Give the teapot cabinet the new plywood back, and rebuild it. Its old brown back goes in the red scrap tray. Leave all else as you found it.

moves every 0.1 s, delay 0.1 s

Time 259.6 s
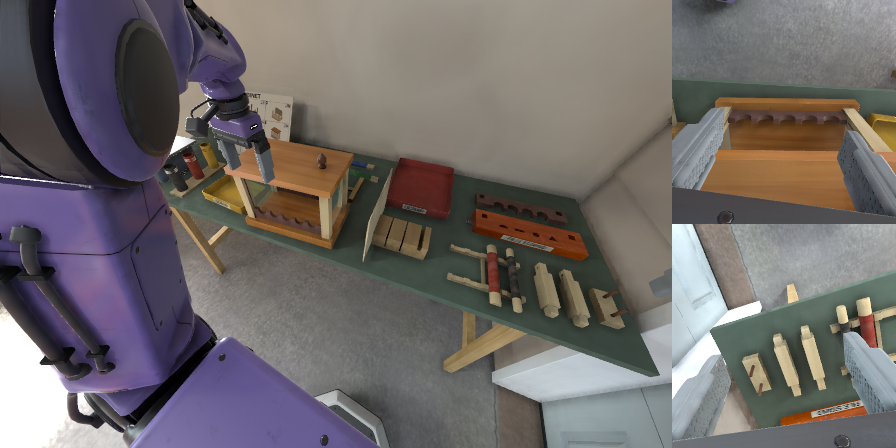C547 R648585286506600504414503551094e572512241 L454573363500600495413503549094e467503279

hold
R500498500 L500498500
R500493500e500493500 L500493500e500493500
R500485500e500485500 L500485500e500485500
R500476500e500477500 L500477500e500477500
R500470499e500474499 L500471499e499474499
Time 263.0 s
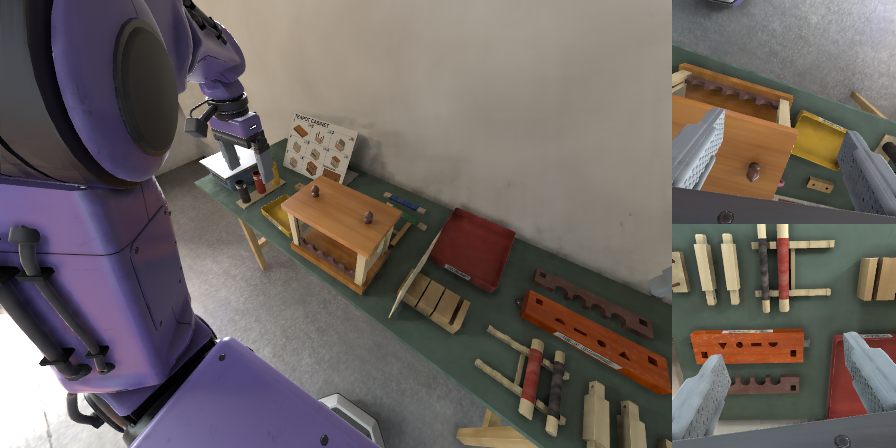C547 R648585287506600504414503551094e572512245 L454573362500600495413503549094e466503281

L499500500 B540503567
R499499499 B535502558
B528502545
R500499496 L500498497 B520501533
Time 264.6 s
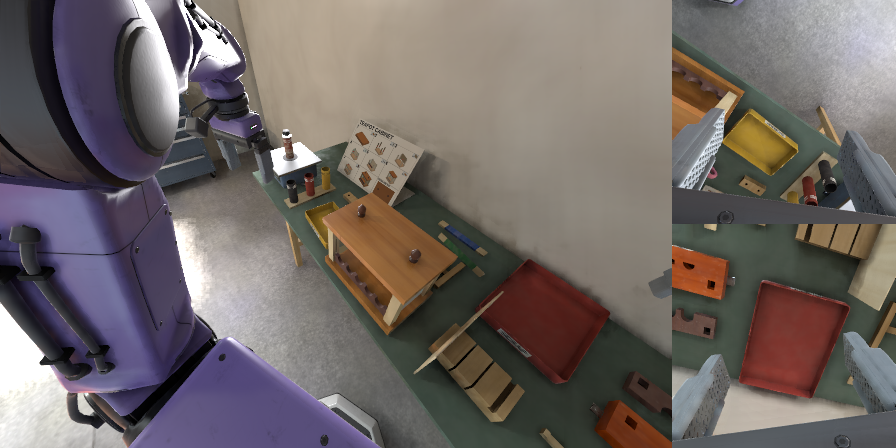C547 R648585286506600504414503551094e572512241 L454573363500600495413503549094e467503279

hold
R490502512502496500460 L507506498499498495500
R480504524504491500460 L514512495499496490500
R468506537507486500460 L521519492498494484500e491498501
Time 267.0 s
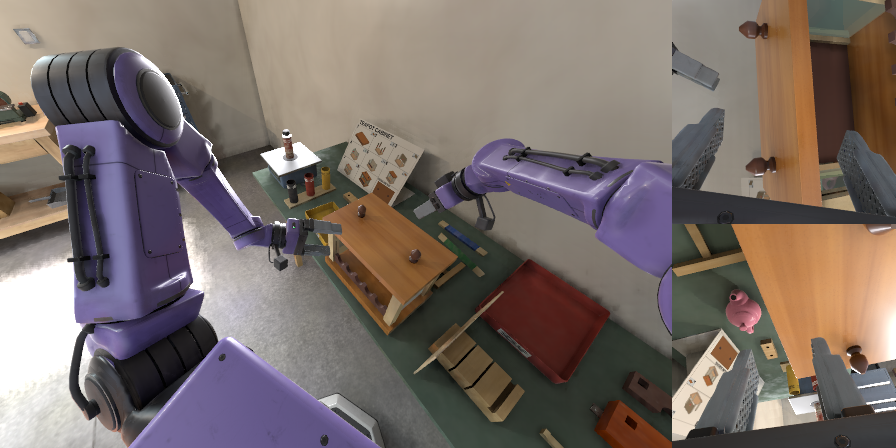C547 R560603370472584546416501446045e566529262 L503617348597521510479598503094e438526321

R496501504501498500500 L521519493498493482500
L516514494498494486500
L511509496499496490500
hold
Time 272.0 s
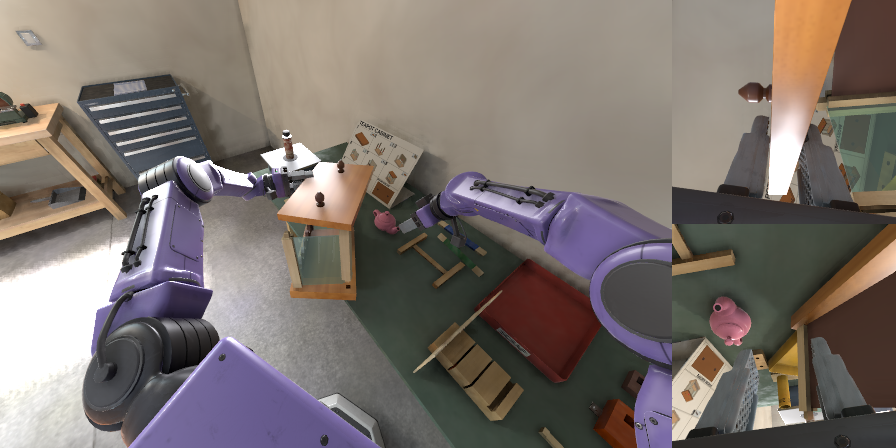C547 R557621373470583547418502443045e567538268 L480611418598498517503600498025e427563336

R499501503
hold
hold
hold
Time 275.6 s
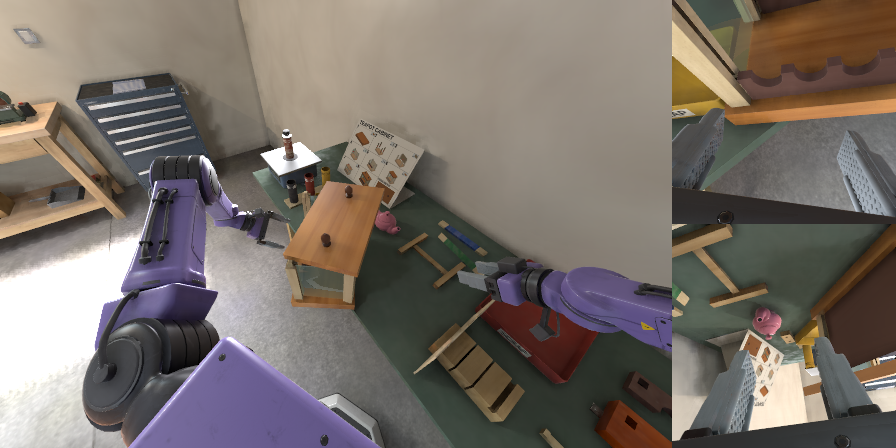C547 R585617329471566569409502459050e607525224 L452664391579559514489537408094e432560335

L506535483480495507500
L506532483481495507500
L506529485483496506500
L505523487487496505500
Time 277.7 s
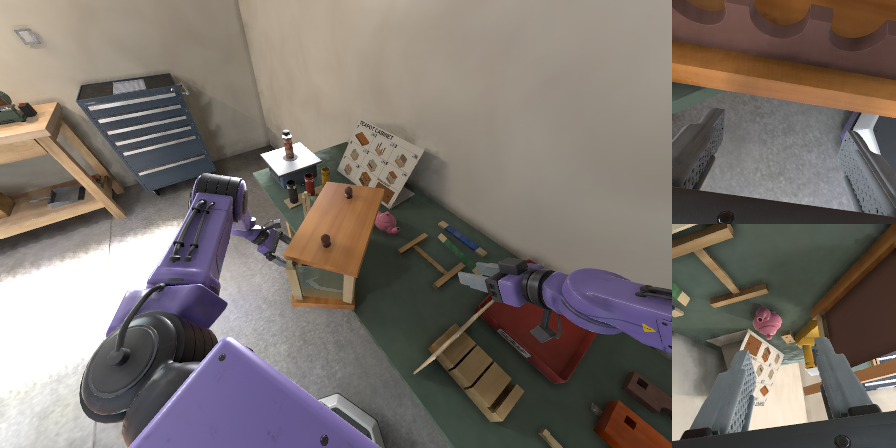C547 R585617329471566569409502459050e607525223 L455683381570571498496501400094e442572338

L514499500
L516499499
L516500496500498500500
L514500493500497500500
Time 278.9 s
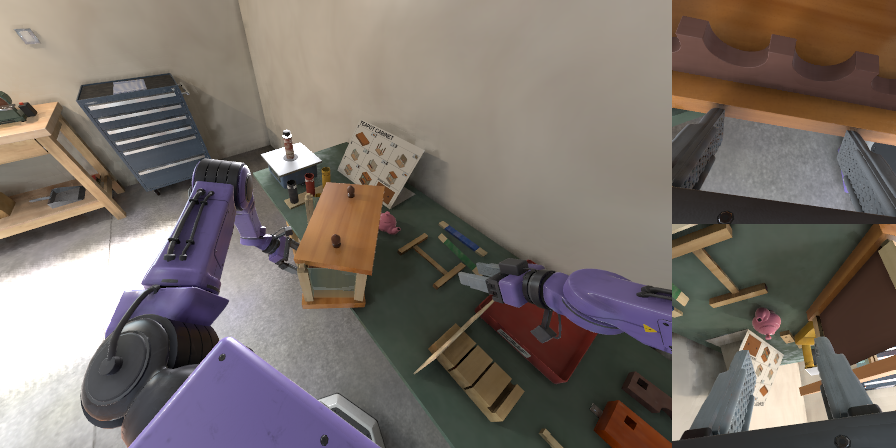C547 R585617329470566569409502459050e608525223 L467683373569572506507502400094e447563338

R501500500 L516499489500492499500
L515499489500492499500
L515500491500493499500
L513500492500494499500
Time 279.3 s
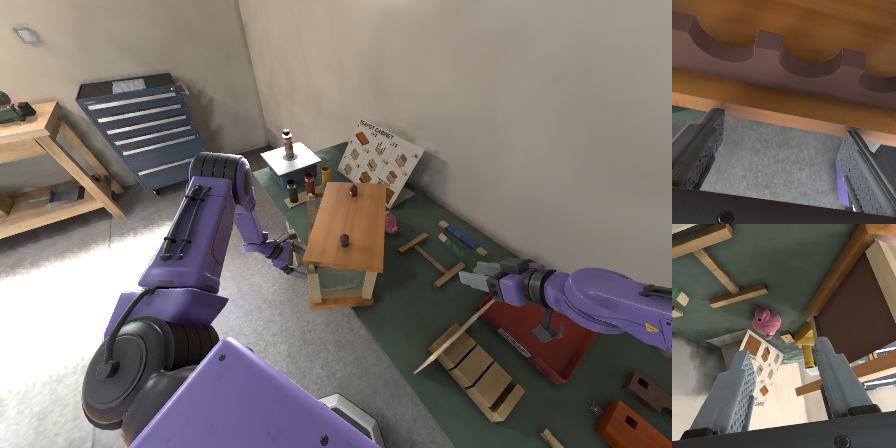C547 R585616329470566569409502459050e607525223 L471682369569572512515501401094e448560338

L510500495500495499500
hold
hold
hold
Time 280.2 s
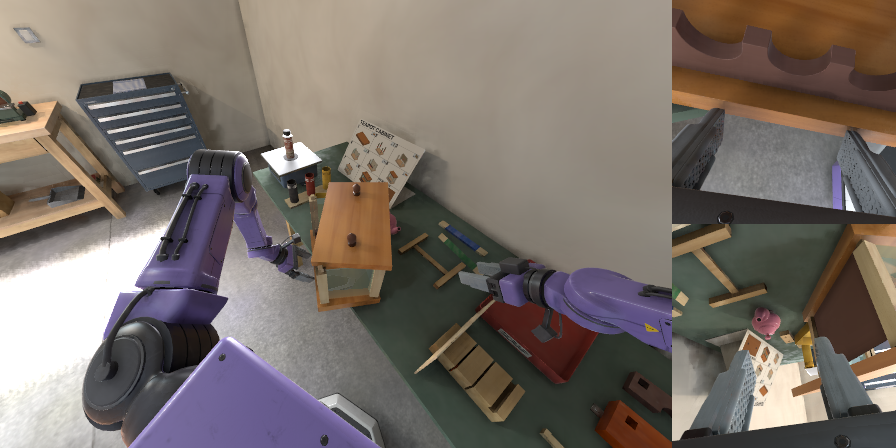C547 R585616329470566569409502459050e608525223 L475682366568572515521501402094e449558337

L522499498500494499500
L522500498500495499500
L522500498501495499500
L522500499501494499500
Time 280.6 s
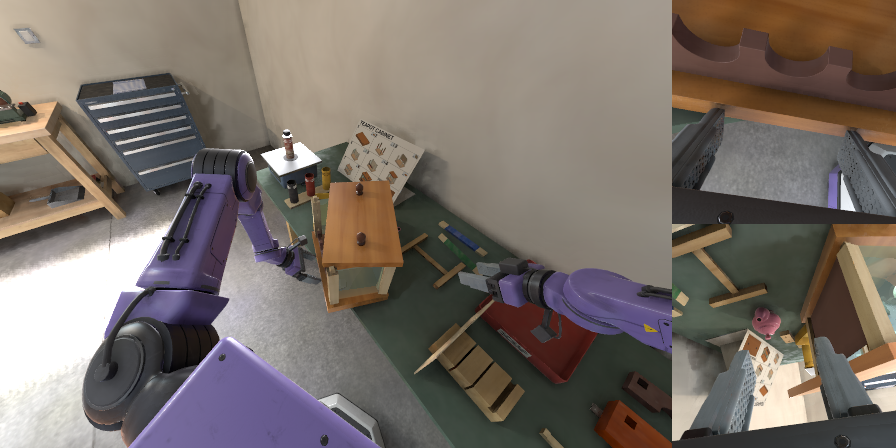C547 R585617329470566569409502459050e608525223 L481683364567572519526501403094e451557337

L523499499500494499500
L523499500500495499500
L524498500500495499500
L523499500501496499500
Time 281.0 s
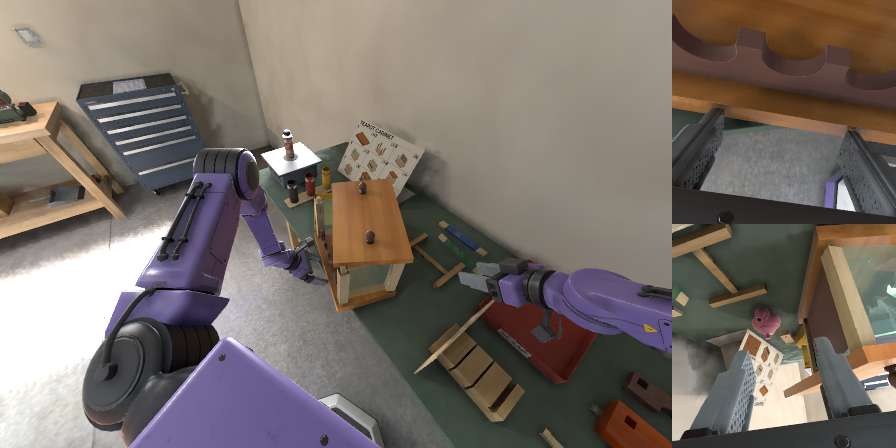C547 R585616329470566569409502459050e608525223 L486683363566572523531501405094e452557337

L523499501501496499500
L522499501501497499500
L522499501500497499500
L521499501500497499500
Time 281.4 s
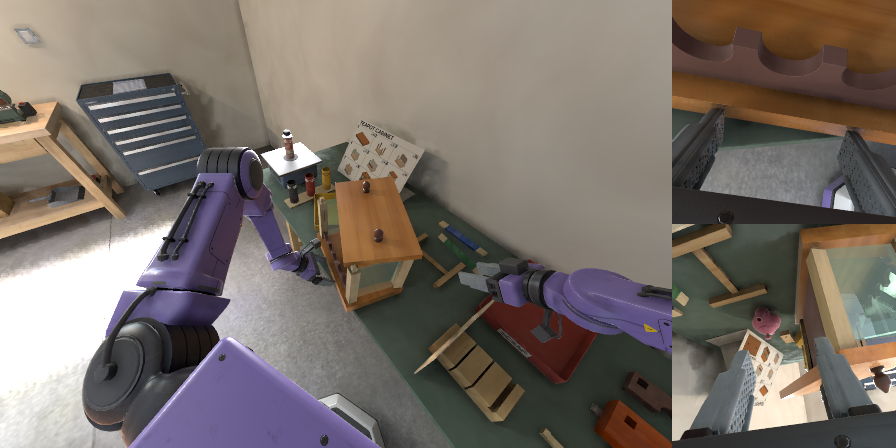C547 R585616329470566569409502459050e608525223 L492683362564572526536501407094e454556337

L520499501501497499500
L516499501e509501499
Le507500499
hold
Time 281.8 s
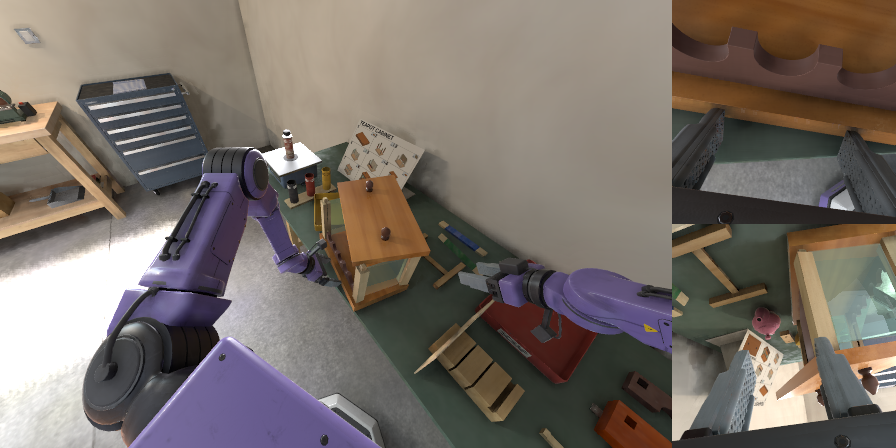C547 R585616329470566569409502459050e608525223 L496683361563572529540502409094e457556337

hold
hold
L495497504
L483495505500501498460
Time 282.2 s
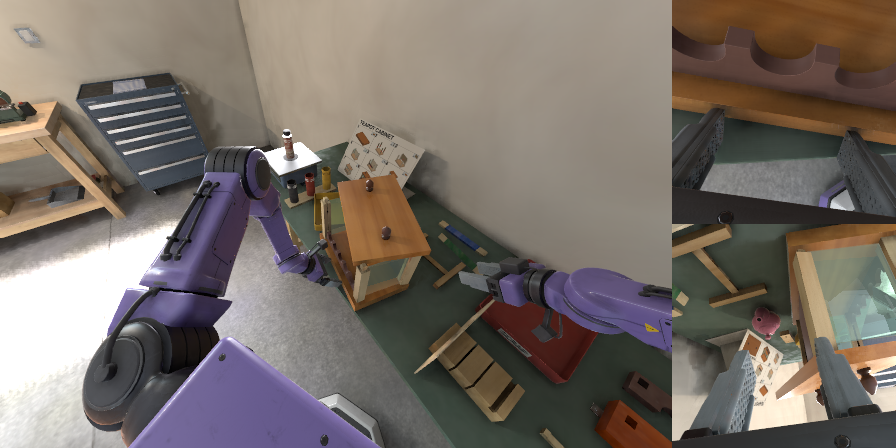C547 R585616329470566569409502459050e608525223 L496682361563572529540501409094e458556336

L472494509500501498460
L467495514500502498460e479499501
R498499500 L467496528501502497460e483503501
L471497542502504496460e487510502
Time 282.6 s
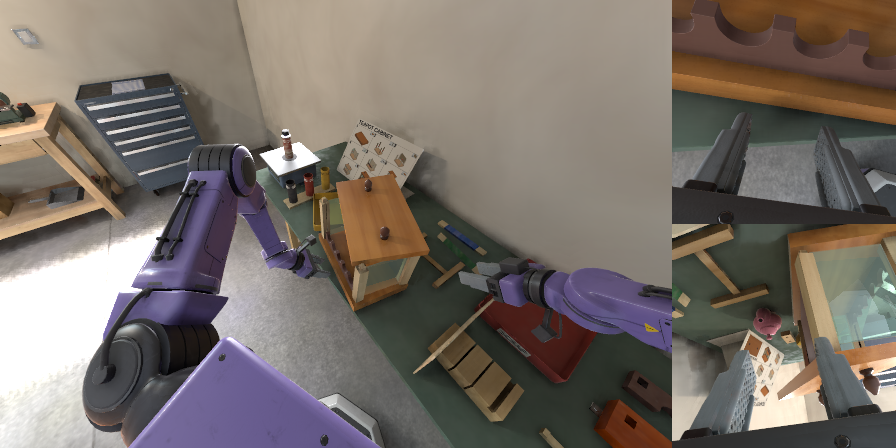C547 R585617329470566569409501459050e607525223 L486680365565571528539501408039e450555336

R500500501 L475498553502504496476e489520504
L478499558502505496500e491524504
L479499559501505495500e492531504
R500500499 L481500557502505495500e492539504
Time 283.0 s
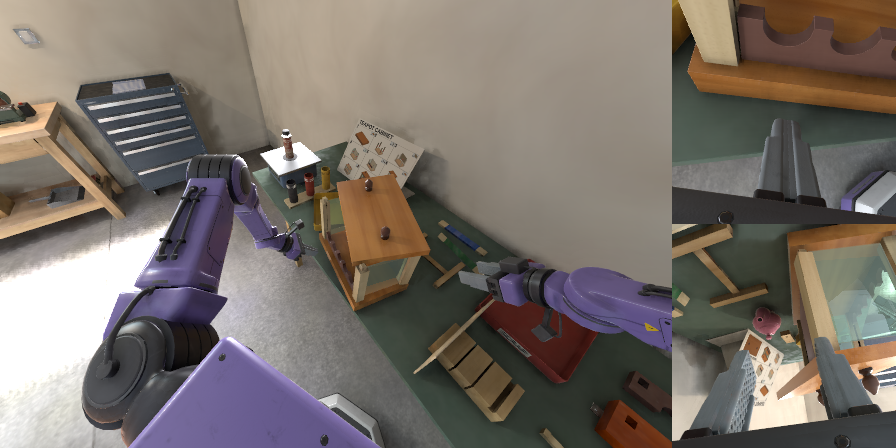C547 R585616329470566569409502459050e607525223 L478680384570566526534501406000e446560338

Re500501499 L483500553502504495500e493542502
L487500548502504496500
L497499538
L508501529501501498500
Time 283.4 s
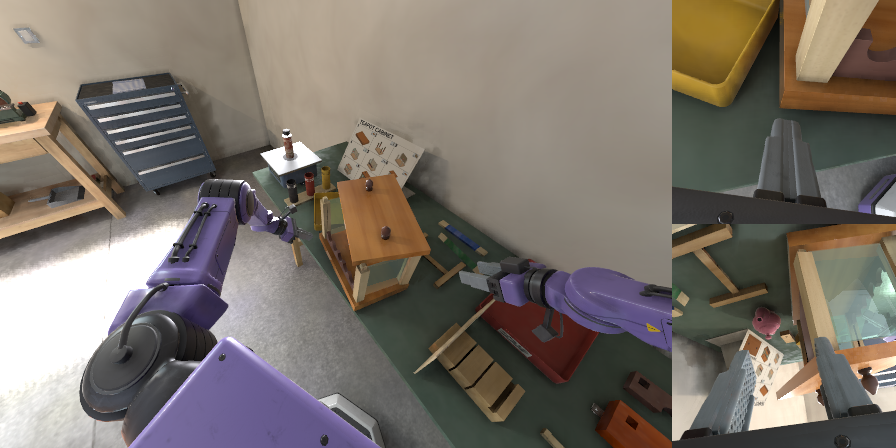C547 R585616329470566569409502459050e607524223 L472680403575562522528500404000e444575338

L518502520
L523503514501500499500
L525504510
L524504509
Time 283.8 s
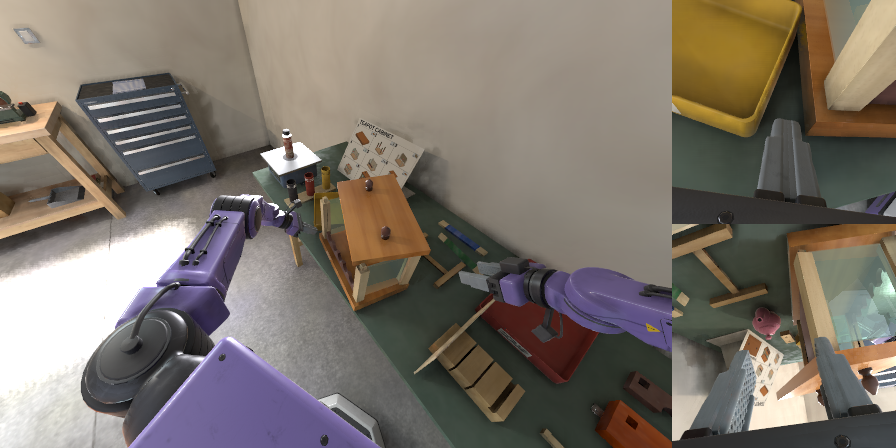C547 R585616329470566569409502459050e607524223 L478680410576561521527500404000e446585338

L522504508
L520503507
R500500500 L513502504
hold
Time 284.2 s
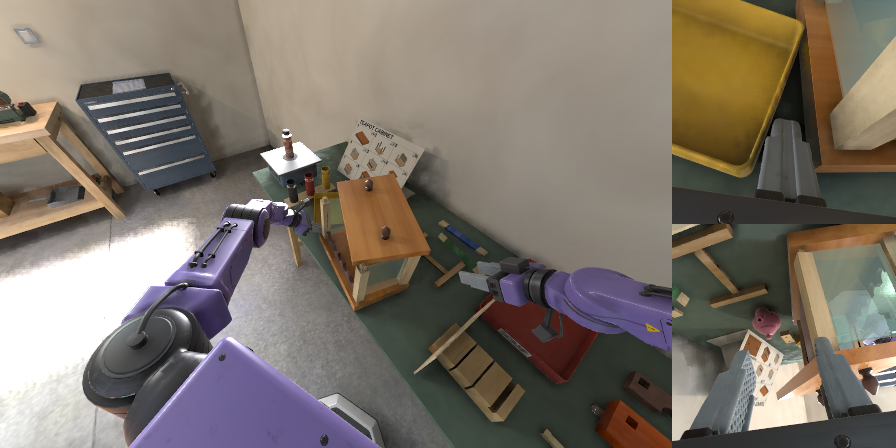C547 R585616329470566569409502459050e607524223 L486682413576561522527501404000e450591336

hold
L500500500
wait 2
L501500497
L502499493
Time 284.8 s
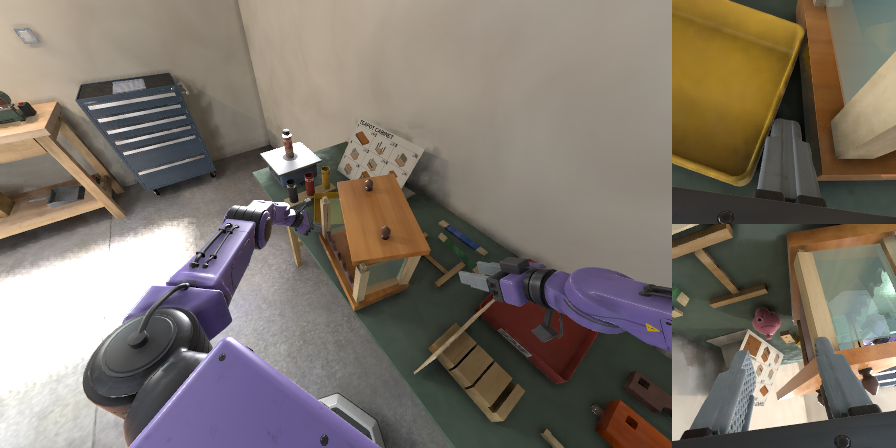C547 R585616329470566569409502459050e607525223 L487682413576561522527501404000e450592336

L502499489500499500500
L501499487500498500500
L500499486500497500500
L500499485500497500500
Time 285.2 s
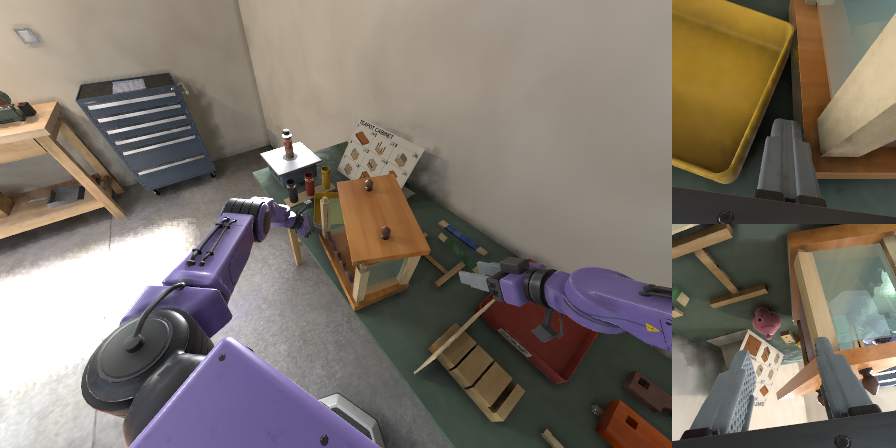C547 R585616329470566569409502459050e607525223 L487682410576561523528501404000e451586337

L502499481499497500500
L503499477499497500500e502482503
L504499477500497500500
L505498479500497500500
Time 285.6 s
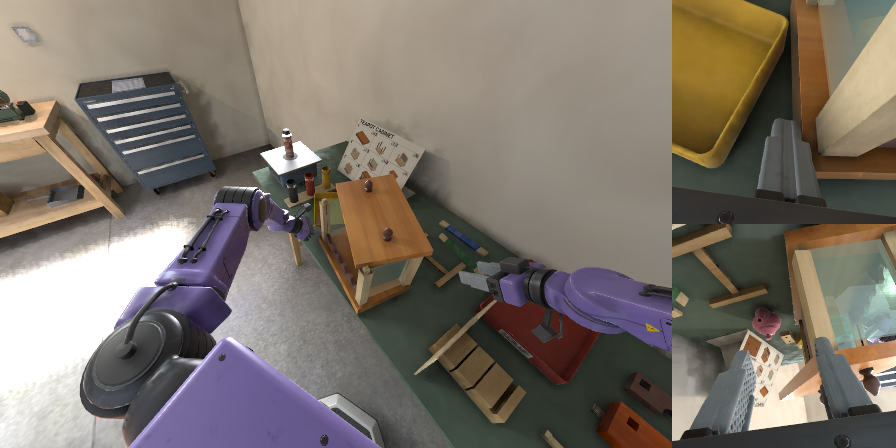C547 R585616329470566569409502459050e607524222 L487682405575561527533501406000e450578338

L505499482500497500500
L505499482499497500500
L505499481499497500500
L505499480499497500500
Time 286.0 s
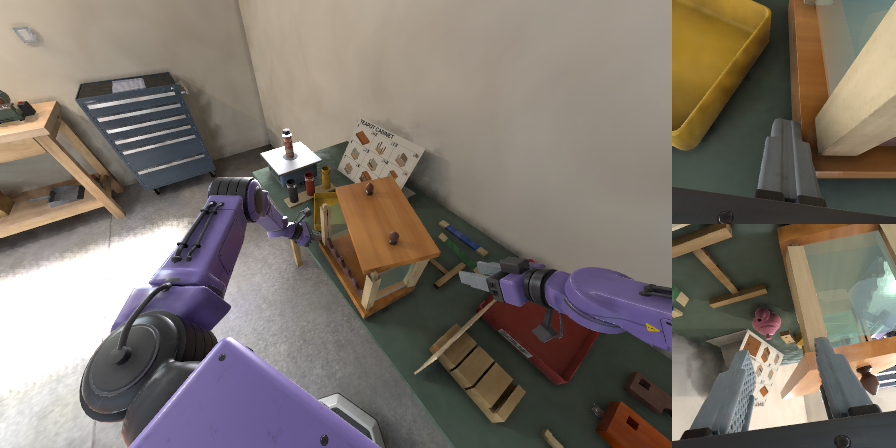C547 R585616329470566569409502459050e607524222 L487682399573561531538501408000e449571338

L506499480500497500500
L506499481500497500500
L506499481500497499500
L507499481499497499500
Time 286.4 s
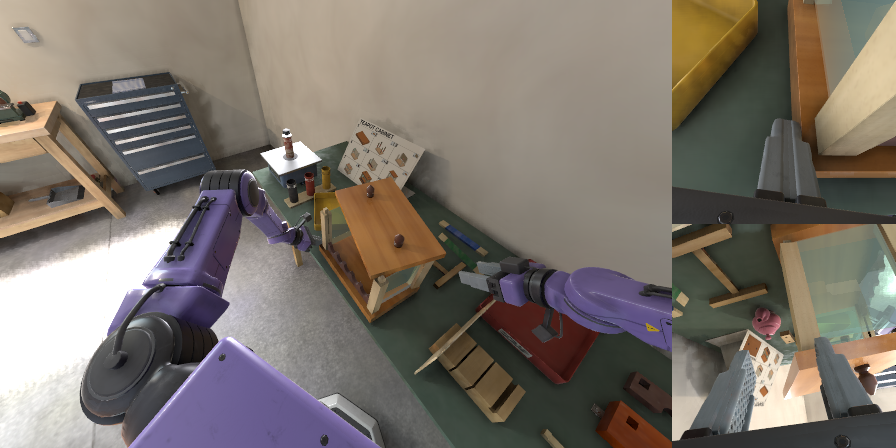C547 R585616329470566569409502459050e607524222 L487682393571561535543502410000e447568338

L507499482
L507499484499498500500
L506499488
hold
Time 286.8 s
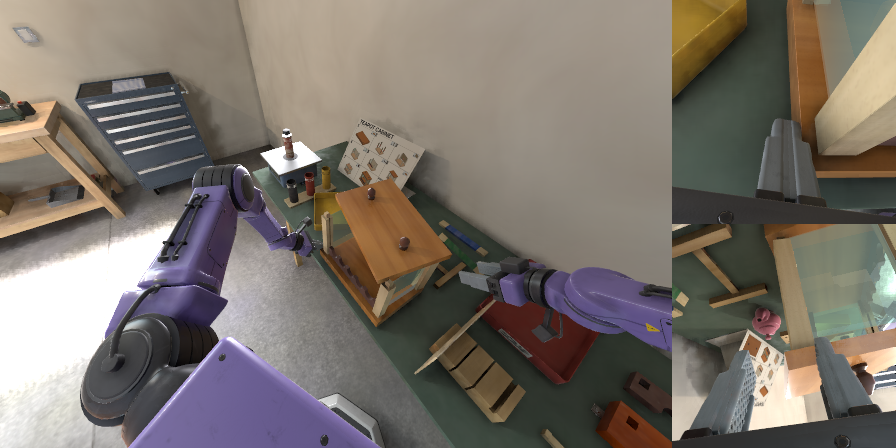C547 R585616329470566569409502459050e607524222 L488682389570561537546501411000e446566338

hold
hold
L500492503
L495485511500501500500
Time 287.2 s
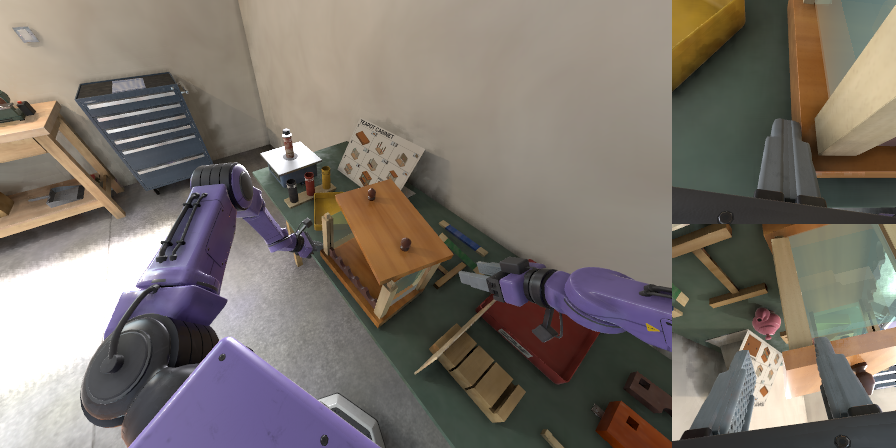C547 R585616329470566569409502459050e607524222 L488682388570561538547501412000e446565338

L492479522500499501500e503489499
L490482530498496503500e509490499
L494487542496491505500e518496500
L497492550494487507500e525502500
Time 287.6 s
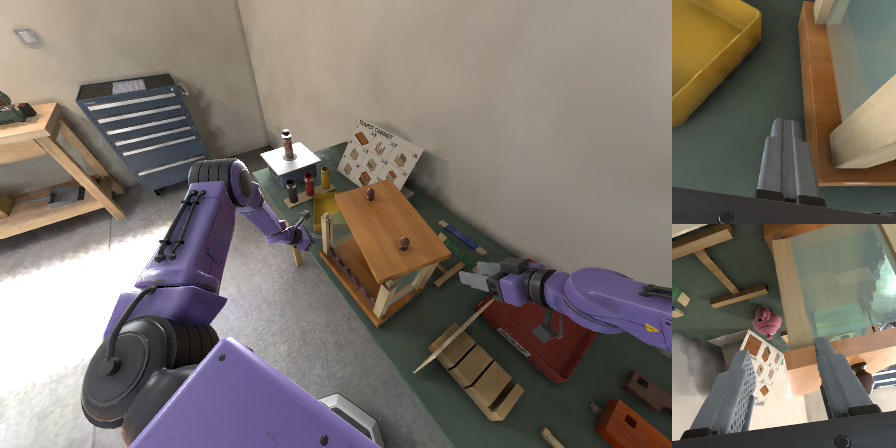C547 R585616329470566569409502459050e607525223 L485676395568562538548501412000e446563338

L500493554493485509500e532507499
L501492554493484510500e534513499
L500492550494485510500e534518497
L499492544495486509500
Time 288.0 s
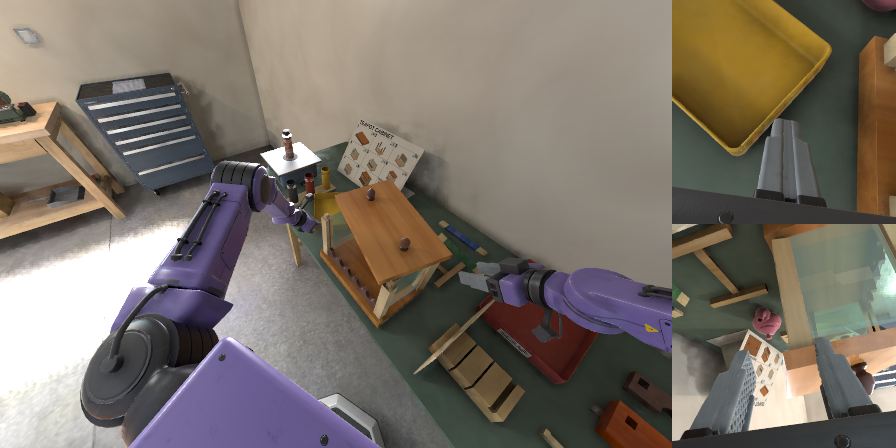C547 R585616329470566569409502459050e607525223 L484673415553573543564499423000e459567338

L499495533496489507500
L500497524498492505500
L500500513
L500500506500498501500
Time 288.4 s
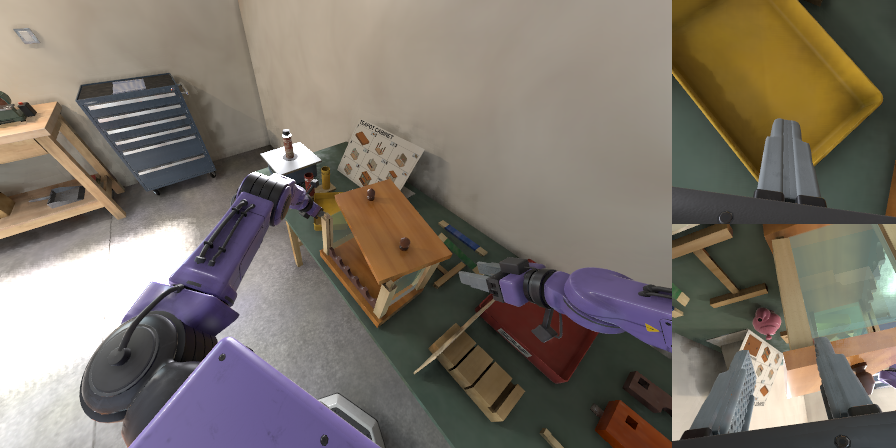C547 R585616329470566569409502459050e607525223 L484671425542579545572501431000e465572337

hold
hold
hold
L500509499
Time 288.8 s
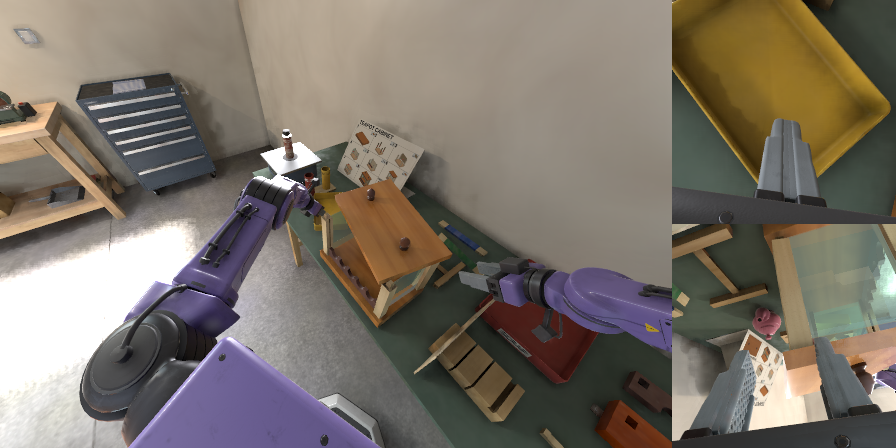C547 R585616329470566569409502459050e607525223 L484671427540579546574501432000e465574337

L500518499
L500525498
L500524498500501500500
L502519495500503500500
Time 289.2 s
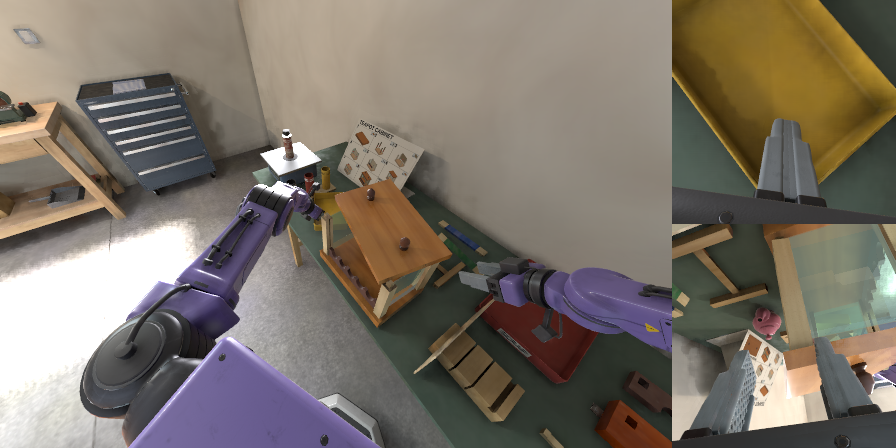C547 R585616329470566569409502459050e607525223 L484677426540579546574501432000e464579337

L503513491501505500500
L506506485501508500500
L507503480500511500500
L507500478500513500500
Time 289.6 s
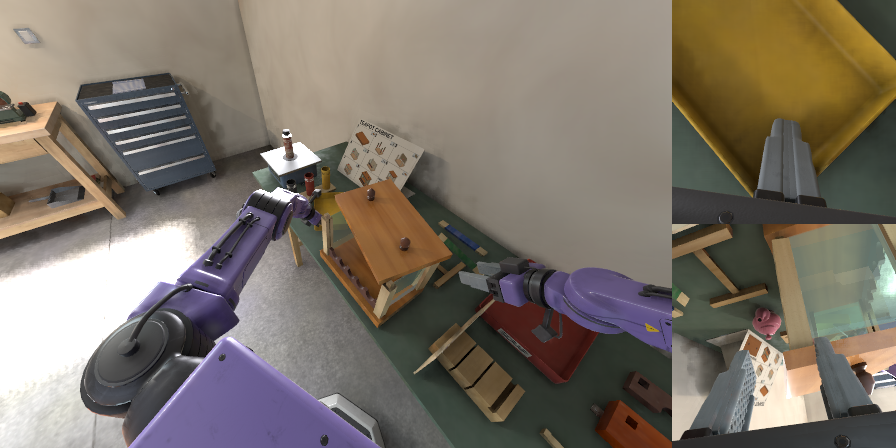C547 R585616329470566569409502459050e607525223 L486682422544579542567502426000e463581337

L506500477500514500500
L505499477500514500500
L504500477499514500500
L504500477499514500500
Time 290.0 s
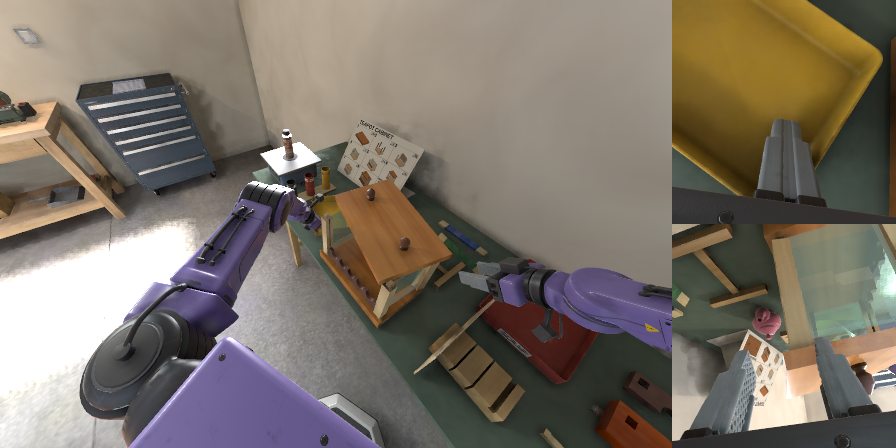C547 R585616329470566569409502459050e607525223 L487682415550579535555502417000e463577337

L504500478499514500500e501493500
L504500481500512500500
L504500485500509500500
L503500491500505500500
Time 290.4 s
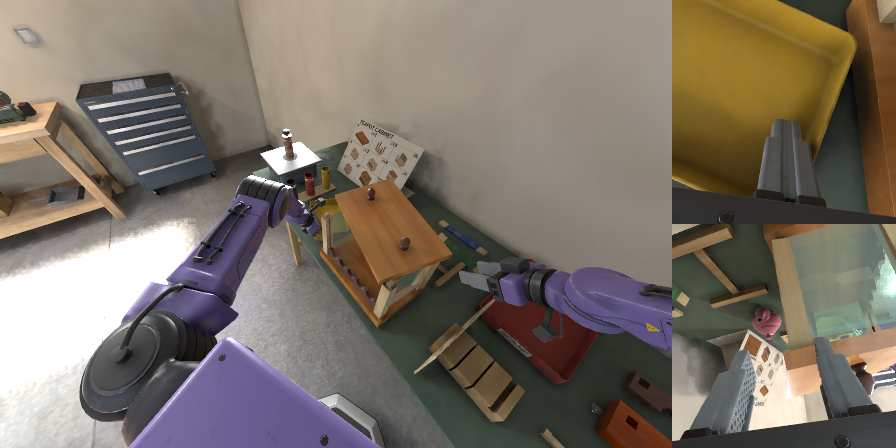C547 R585616329470566569409502459050e607524223 L489681408555579527541502409000e463573337

hold
hold
hold
L501500498500505500500
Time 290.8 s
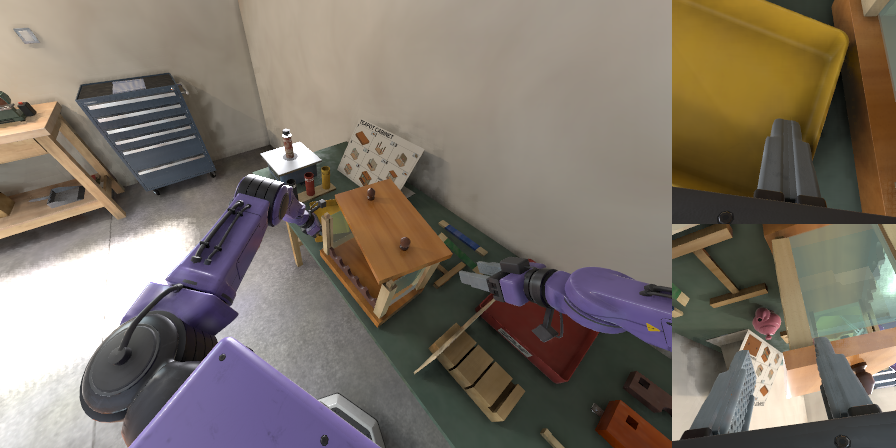C547 R585616329470566569409502459050e607524223 L489682406556579525538502408000e463573337

L502499496500510500500
L503499495500514500500
L504500495500514500500
L504500495500512500500
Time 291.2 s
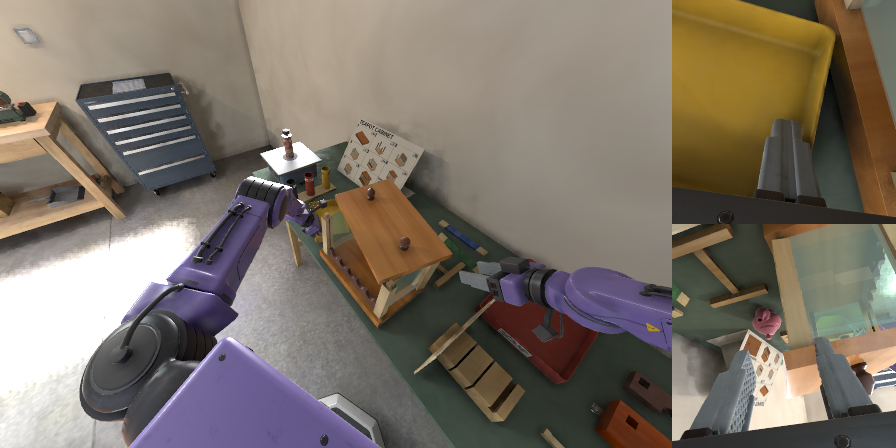C547 R585616329470566569409502459050e607524223 L490681405559579517525502403000e462575337

L503498497500509500500
L500487501500504499500
L498475506500499499500
L495466508501496499500
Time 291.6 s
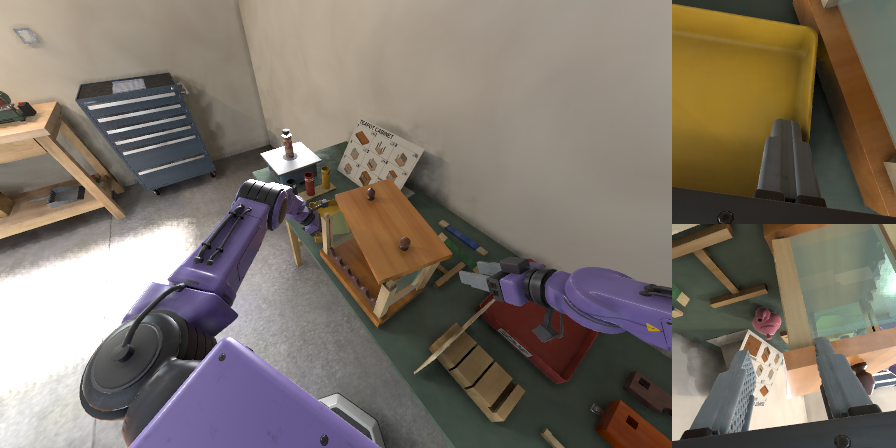C547 R585616329470566569409502459050e607524223 L491679405560579512517502402000e462576337

L493466508503496499500
L491472504507500498500e495471499
L490480500512504497500
L489483497516507496500
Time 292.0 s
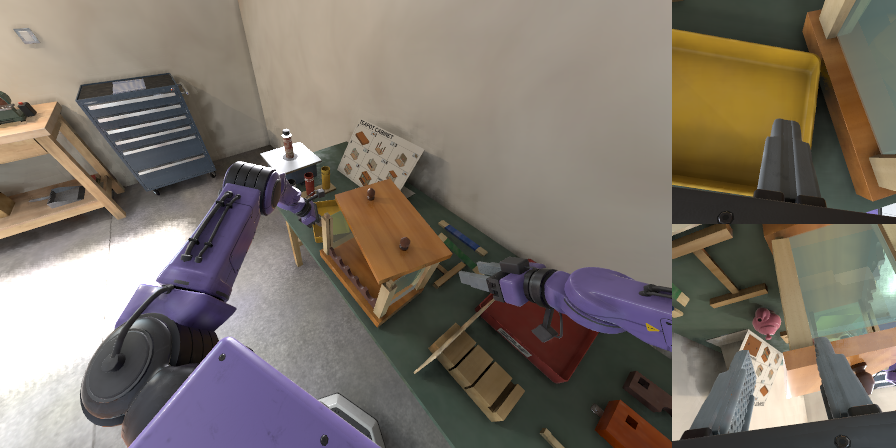C547 R585616329470566569409502459050e607525223 L488668408561577518520507402000e460565338

L488483496518508495500
L487481494519508494500
L488481492519509494500
L489480491520509494500e468485496
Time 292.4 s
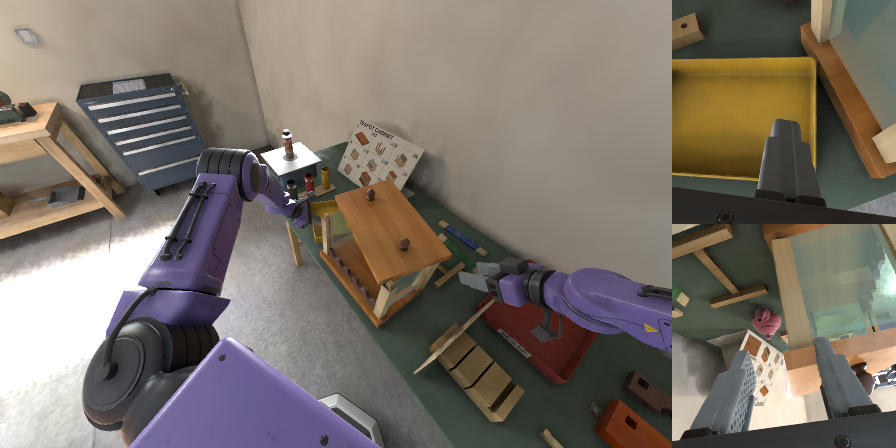C547 R585617329470566569409502459050e607525223 L484661406569566530511531406000e449555337

L489480491520510494500e469488495
L489480489520509494500e468490494
L489480488520509494540
L489479486520509494540
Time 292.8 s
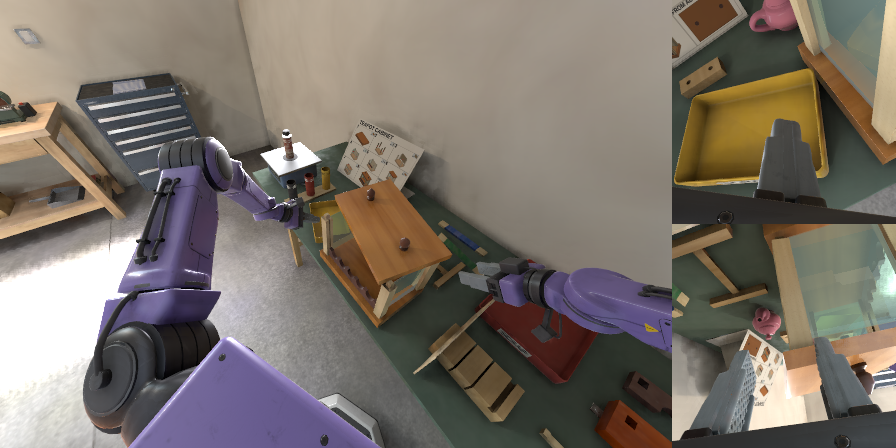C547 R585616329470566569409502459050e607525223 L480654404576554536505550414000e441552335

L489478484520509494540
L490477481520509494533
L492476478520509494500
L494474473520509494500e473493487
